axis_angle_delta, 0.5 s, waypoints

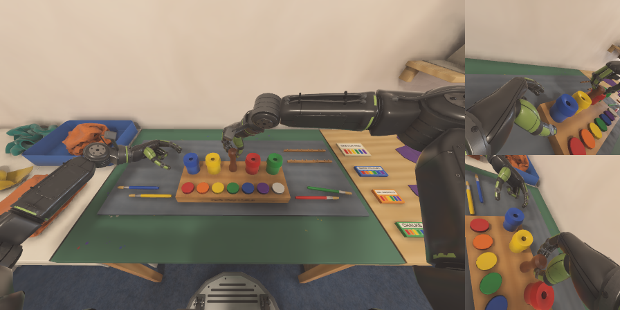R 504 -3 148, 0 -1 -100, 76 65 -1, 27, tips 15 26 124, 24 68 125, 6 67 125, -10 43 56, -22 42 51. L 518 229 100, -16 -85 -49, -98 18 1, 79, tips 15 1 125, 24 -93 126, 6 -93 126, -10 -40 66, -21 -39 60. Base. Head 0 45. Camera 105 1 531, 71 0 -71, 0 -100 0

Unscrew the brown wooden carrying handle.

right position: 0.0 0.0 0.1; rotation: 0.02 0.01 1.00 44.5; gripper: 1.2; thumb: 0.2 1.2 -0.3; index: -0.1 -0.6 -0.1; middle: 0.0 -0.6 -0.2; ring: 0.0 -0.1 0.0; little: 0.1 0.0 0.0
left position: 0.0 0.0 0.0; gripper: 7.9; thumb: 0.0 0.0 0.0; index: 0.0 0.0 0.0; middle: 0.0 0.0 0.0; ring: 0.0 0.0 0.0; little: 0.0 0.0 0.0
base: 0.0 0.0 0.0
